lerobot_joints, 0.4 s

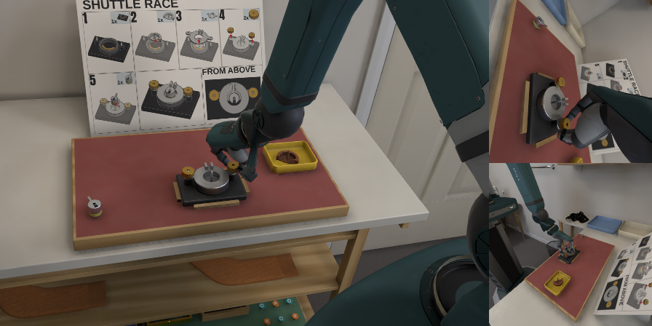R joints 4 46 119 -27 -35, 588 -41 79, 15 -35 -92, 92 40 0, 9, tips 15 29 124, 15 62 126, 6 44 70. Torso joints 716. Base. Camera -46 398 689, 63 -47 -62, -53 -84 9
{"j1.pos": 3.7, "j2.pos": 45.8, "j3.pos": 118.9, "j4.pos": -27.2, "j5.pos": -34.8, "grip.pos": 9, "thumb_x.pos": 14.6, "thumb_y.pos": 29.4, "thumb_z.pos": 124.1, "index_x.pos": 15.2, "index_y.pos": 62.2, "index_z.pos": 125.5, "middle_x.pos": 6.4, "middle_y.pos": 43.9, "middle_z.pos": 70.5, "t1.pos": 716.2, "forward.pos": 0.0, "left.pos": 0.0, "turn_left.pos": 0.0}

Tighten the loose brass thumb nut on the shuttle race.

{"j1.pos": 5.0, "j2.pos": 45.3, "j3.pos": 116.7, "j4.pos": -20.6, "j5.pos": -16.7, "grip.pos": 0, "thumb_x.pos": 17.1, "thumb_y.pos": 44.5, "thumb_z.pos": 120.1, "index_x.pos": 18.3, "index_y.pos": 46.1, "index_z.pos": 120.4, "middle_x.pos": 6.4, "middle_y.pos": 44.0, "middle_z.pos": 66.1, "t1.pos": 716.2, "forward.pos": 0.0, "left.pos": 0.0, "turn_left.pos": 0.0}
